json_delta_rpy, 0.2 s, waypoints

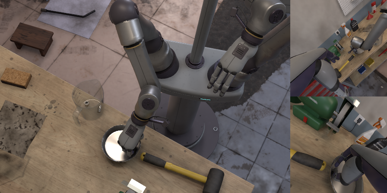R 489 -177 43, -2 -1 -100, 91 -42 -1, 0, tips 15 33 136, 24 66 138, 5 32 89, -11 29 79. L 287 81 365, 0 0 -100, -90 45 0, 106, tips 17 12 136, 28 -115 137, 5 -116 138, -18 -116 134. Camera 938 -63 1419, -44 -7 -90, -21 98 2

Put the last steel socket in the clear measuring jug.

{"right": {"position": {"x": -0.9, "y": 0.4, "z": 6.0}, "thumb": {"thumb_x": 2.5, "thumb_y": 11.7, "thumb_z": -3.3}, "index": {"index_x": -0.9, "index_y": -12.6, "index_z": -4.4}, "middle": {"middle_x": 0.0, "middle_y": -1.0, "middle_z": -5.0}, "ring": {"ring_x": 0.0, "ring_y": -1.0, "ring_z": -5.0}}, "left": {"position": {"x": 0.0, "y": 0.1, "z": 0.0}}}
